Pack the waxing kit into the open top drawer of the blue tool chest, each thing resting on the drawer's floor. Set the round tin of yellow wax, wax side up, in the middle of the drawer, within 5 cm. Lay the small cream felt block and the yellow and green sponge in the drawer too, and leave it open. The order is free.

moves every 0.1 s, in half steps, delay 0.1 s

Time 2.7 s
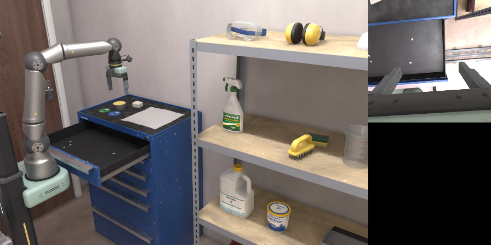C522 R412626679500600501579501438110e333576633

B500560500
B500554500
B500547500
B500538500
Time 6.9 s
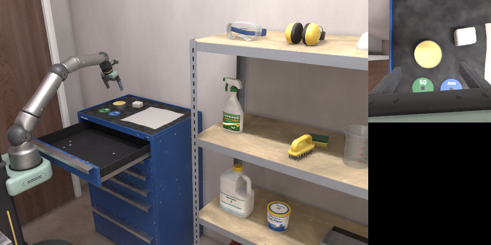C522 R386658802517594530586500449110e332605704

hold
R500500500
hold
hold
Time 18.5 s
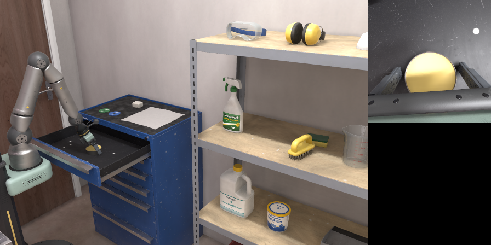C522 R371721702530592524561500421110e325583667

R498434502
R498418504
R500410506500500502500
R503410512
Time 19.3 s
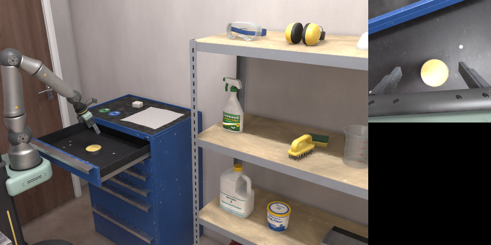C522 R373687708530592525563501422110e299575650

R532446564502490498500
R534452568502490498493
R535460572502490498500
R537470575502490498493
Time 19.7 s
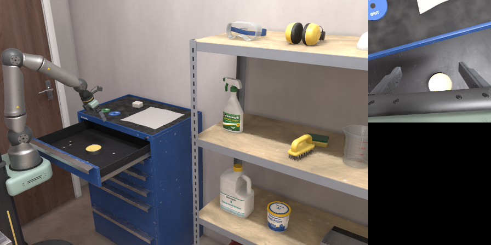C522 R380675722529592528569501427103e304576655

R541482577504490496500
R543492581504490496494
R543498581502490498500
R543504583502490498500
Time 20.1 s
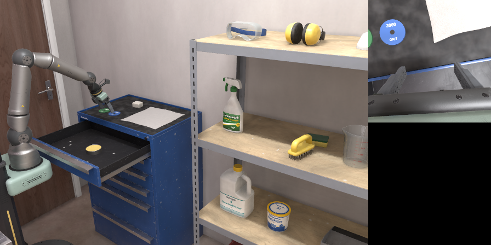C522 R389671740528591532574501433092e314579666

R543506585502490498500
R540506587502490498500
R541508585504490498500
R541508583504490498500
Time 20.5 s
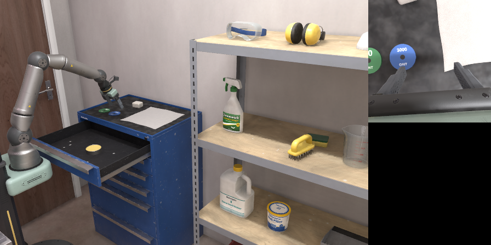C522 R398673756526590534579501438092e323584675

R543508581502490498500
R543506583502490498500
R543504585504490498500
R543504585504490498500
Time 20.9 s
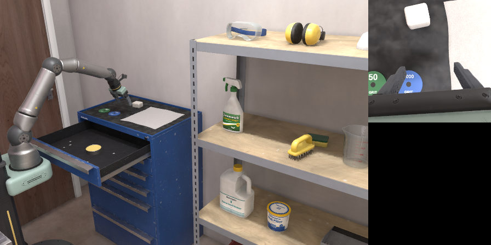C522 R408674777524589538584501445092e337598690

R543504585502490496500
R541506581502492496500
R532506566504494498500
R523502546504494498500
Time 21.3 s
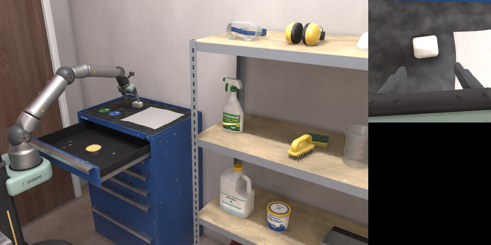C522 R417675795522589541587500451092e346614702

R512498525
R503500508
R500500500500500500500
hold
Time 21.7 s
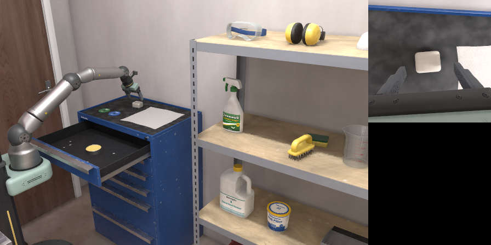C522 R420676799522588542588501453092e348618704

hold
R502508502
R502516506
R503524512
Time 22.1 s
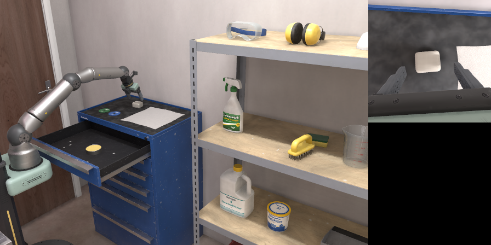C522 R420677800522588542588501453092e348620705

R505528514
R507532514
R507532514
R507532514
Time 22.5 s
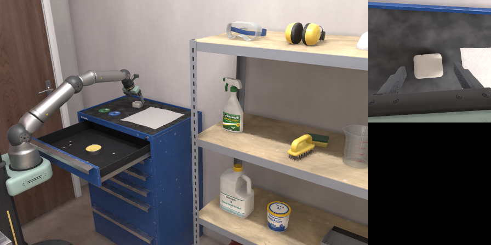C522 R421683803522588542588501453092e350625708

R509530515
R505524512
R503518508
hold
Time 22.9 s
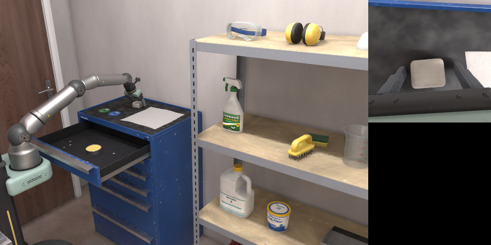C522 R422689806522588542588501453092e351631711

hold
R500500500
hold
R500502500500500500496
hold
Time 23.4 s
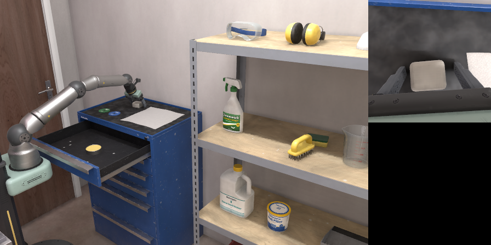C522 R423690806522588542588501453092e351631711

R500500500500500500496
hold
R500500500500500500496
hold
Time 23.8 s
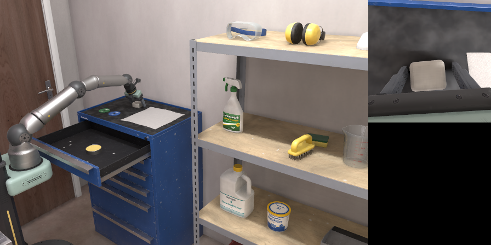C522 R423690806522588542588501453084e351631711

R500500500500500500496
hold
R500500500500500500496
hold
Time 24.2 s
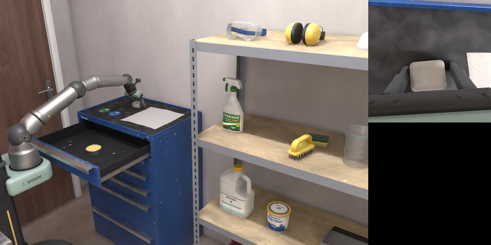C522 R423690806522588542588501453072e351631711

R500500500500500500496
hold
R500500500500500500496
hold
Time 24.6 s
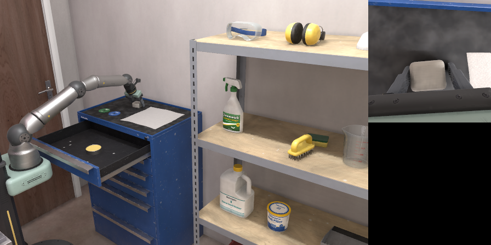C522 R423690806522588542588501453064e351631711

R500500500500500500496
hold
R500500500500500500496
hold
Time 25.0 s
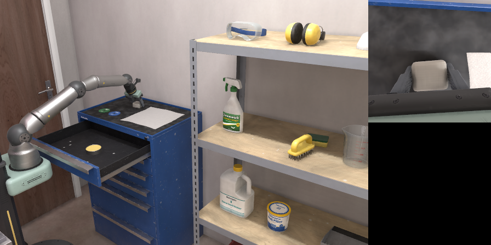C522 R423690806522588542588501453057e351631711

R500500500500500500496
hold
R500500500500500500496
hold
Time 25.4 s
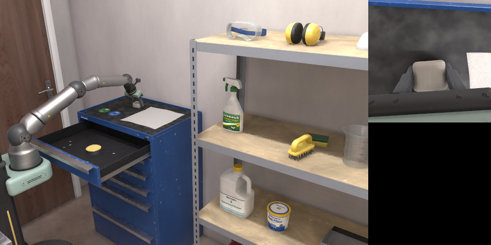C522 R423690806522588542588501453052e351631711

R500500500500500500496
hold
R500500500500500500496
hold
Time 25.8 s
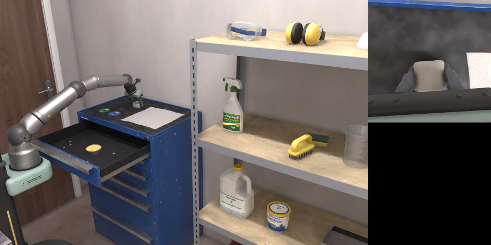C522 R423690806522588542588501453047e351631711

R500500500500500500496
hold
R500500500500500500496
hold
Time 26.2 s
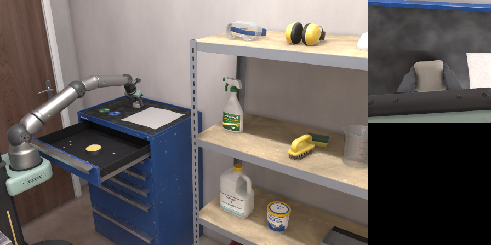C522 R423690806522588542588501453045e351631711

R500500500500500500496
hold
R500502500500500500496
hold
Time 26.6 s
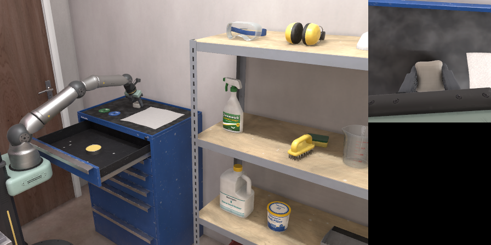C522 R423689806522588542588501453041e351631711

R500500500500500500496
hold
R500500500500500500496
hold
R500502500500500500496
hold
R500500500500500500496
hold
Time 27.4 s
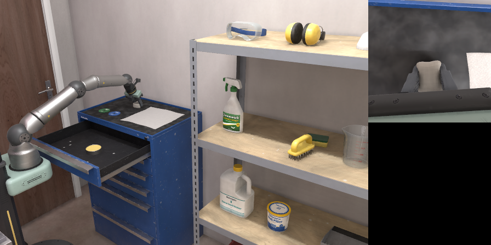C522 R423690806522588543588501453034e351631711

hold
R493484491500500500504
R487466483
R478444472
R470440464
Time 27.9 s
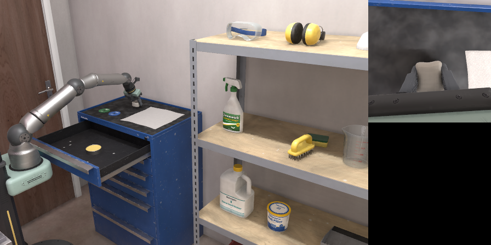C522 R421685803522588543588501453039e349622707

R457454453500502500500
R446476444
R438490438
R434498436
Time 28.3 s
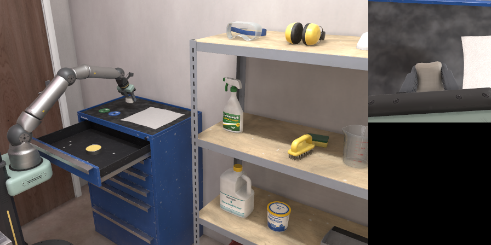C522 R410676793523588543588500452040e339603696

R430502437
R430502439498502500500
R430500439
R430500437
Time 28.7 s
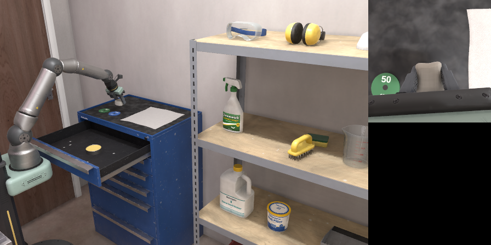C522 R395676779524587542587500451040e328590685

R432500435500502502500
R434500436
R432502437
R430502437
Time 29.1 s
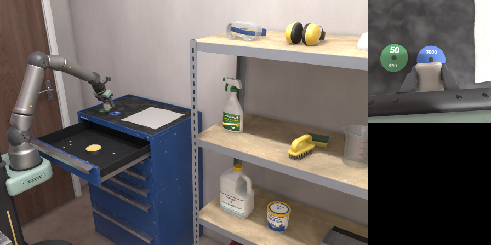C522 R380676765524587542587500450040e316581673

R432500437
R434498436498502500500
R434504436
R438510440
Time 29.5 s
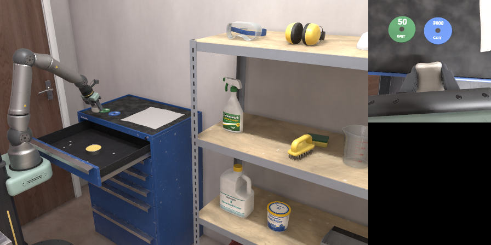C522 R364676751524587542586500450040e304576660

R447524450
R458540461500502502500
R470560472
R479574481
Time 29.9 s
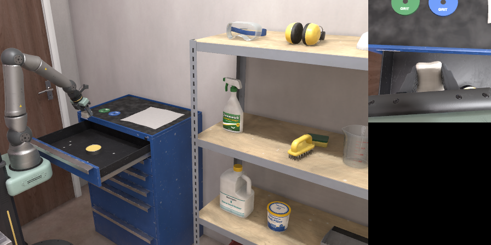C522 R354682742524588542586500449040e300575655

R487586487
R491592489
R491594491
R489588491
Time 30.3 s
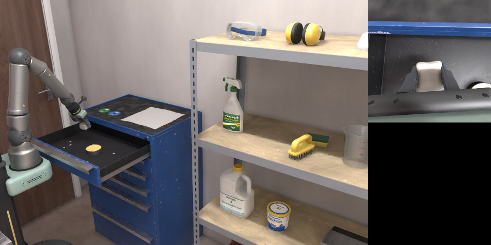C522 R351700738524588542586501449040e306577665

R490572493
R494552494
R498526496
R500508498
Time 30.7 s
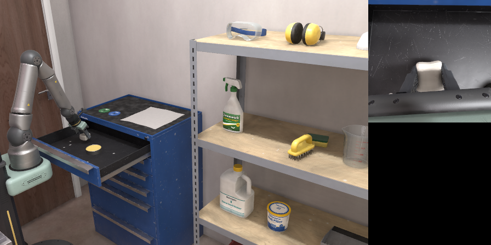C522 R349717737524588541586501449040e312583680

hold
hold
hold
R500504500
R500510500
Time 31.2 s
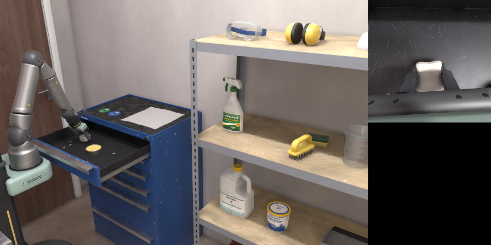C522 R349717737524588542586501449040e312583680

R498512500
R498510498
R500510498
R502510500
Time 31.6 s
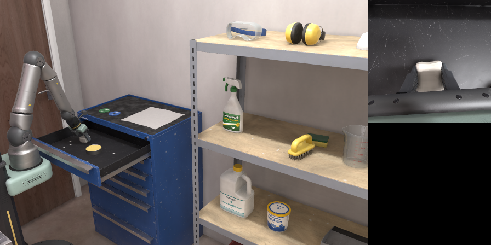C522 R348719736524588542586501449040e313584683

hold
hold
hold
R500502500500502500540
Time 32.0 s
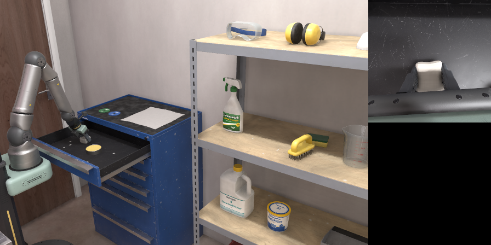C522 R349720736524588542586501449040e314585683

R500502500500502500540
R500500500500500500540
R500500500500500500524
R500500500
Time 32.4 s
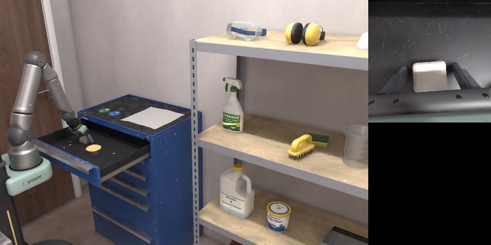C522 R349720736524588541586501448099e314585683

hold
hold
hold
R498480498
R498458496
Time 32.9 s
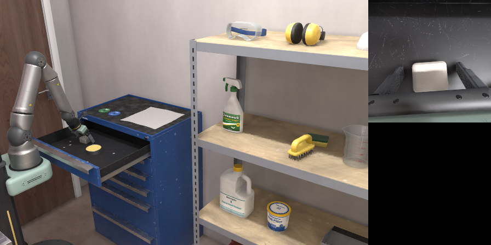C522 R349720736524588541586501448100e314585683

R496436494
R497422492500502500500
R501416488
R507418484500504500500
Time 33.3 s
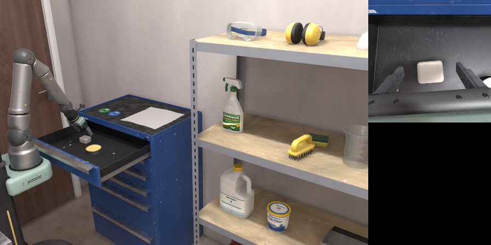C522 R348703734525588541585501448100e304577665

R520428477500510500500
R528440470500516498500
R545450459502520496500
R555458450502524496500
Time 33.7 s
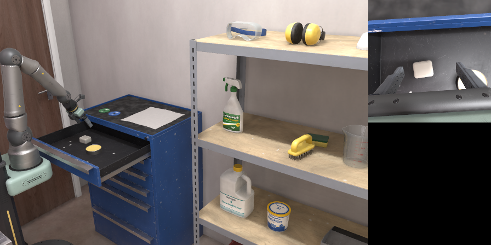C522 R354689727531587539579500439100e297575651

R560462446502526498500
R562462446502524498500
R564464446504524496500
R564466448504524496500
